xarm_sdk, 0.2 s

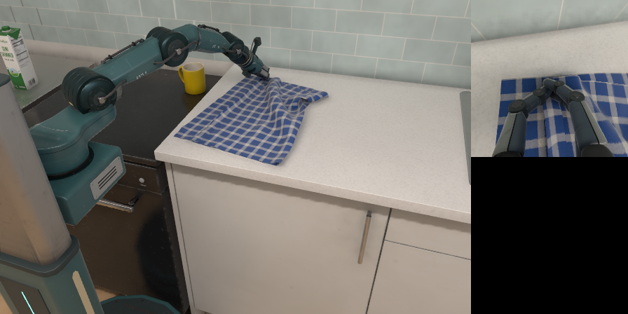R 765 -257 86, 67 -25 -70, -24 -97 12, 0, tips 0 -3 121, 10 -2 122, -10 6 121. Camera -503 -665 699, 75 31 -58, 36 -93 -4
arm.set_servo_cartesian([765.2, -257.2, 85.8, 170.6, -45.0, -7.0])
arm.set_gripper_position(0)
arm.move_thumb(0.0, -2.9, 120.9)
arm.move_index(9.7, -2.0, 122.2)
arm.move_middle(-9.7, 6.1, 121.1)

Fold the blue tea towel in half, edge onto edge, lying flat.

arm.set_servo_cartesian([766.3, -250.4, 85.0, 171.2, -44.9, -7.5])
arm.move_thumb(0.0, 20.8, 104.1)
arm.move_index(9.7, -21.6, 108.9)
arm.move_middle(-9.7, -10.8, 112.4)
